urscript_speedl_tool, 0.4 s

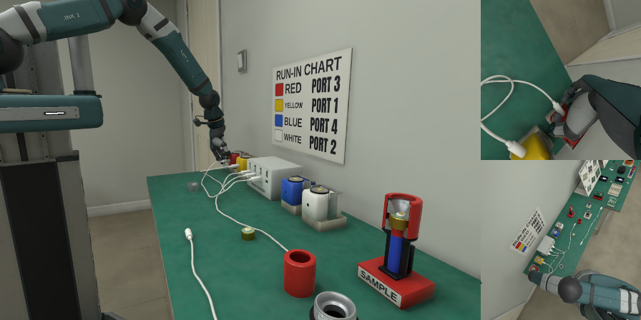R -53 213 975, 51 78 -37, -31 56 77, 15, tips 17 26 107, 17 68 107, 6 43 72. Base. Camera 1060, 0 21 98, 100 1 0

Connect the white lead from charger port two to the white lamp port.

speedl(in_tool([0.024, -0.023, -0.091, -0.02, -0.04, -0.05]), a=5)
rq_move(217)
set_thumb([0.001, 0.002, -0.002])
set_index([0.000, -0.003, -0.001])
set_middle([0.000, 0.000, 0.000])
set_base([0.000, 0.000, 0.000])
